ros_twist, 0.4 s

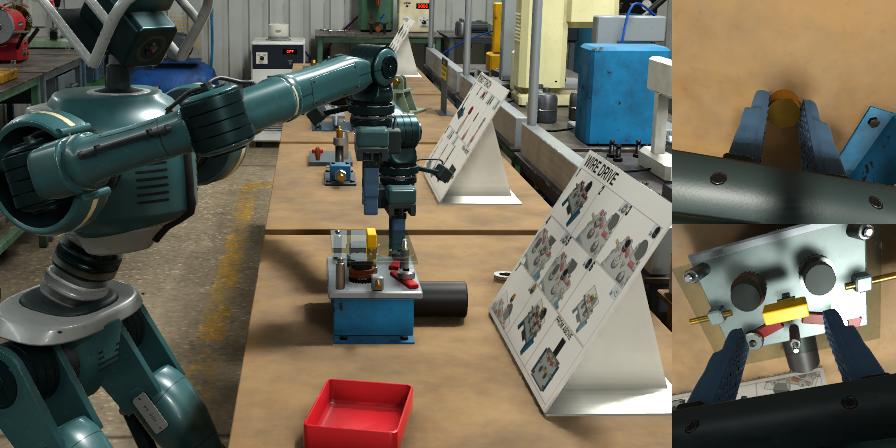R 448 54 189, 0 0 -100, -43 90 0, 62. L 409 273 57, 0 0 -100, 50 -87 0, 25. Base. Camera 1095 -1500 554, -40 89 -23, 91 41 1

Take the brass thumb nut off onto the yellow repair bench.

right_twist: {linear: {x: -0.002, y: 0.002, z: -0.002}, angular: {x: 0.00, y: 0.00, z: 0.00}}
right_gripper: {position: 0.062}
left_twist: {linear: {x: -0.002, y: 0.001, z: -0.095}, angular: {x: 0.00, y: 0.01, z: -0.28}}
left_gripper: {position: 0.000}
cmd_vel: {linear: {x: 0.000, y: 0.000}, angular: {z: 0.000}}
